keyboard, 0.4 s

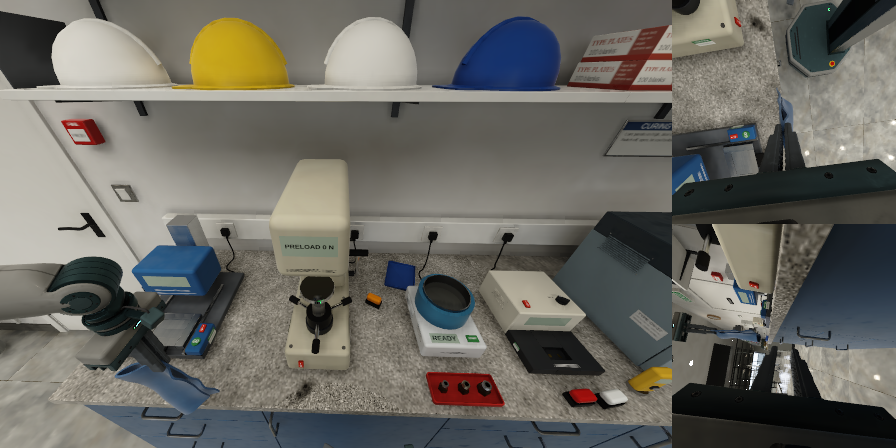R -21 827 147, -91 11 40, 10 99 -4, 25. L -390 536 237, -1 100 0, -3 0 -100, 5. Camera 1658, 0 56 83, 100 0 0

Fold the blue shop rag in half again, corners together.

L> x5
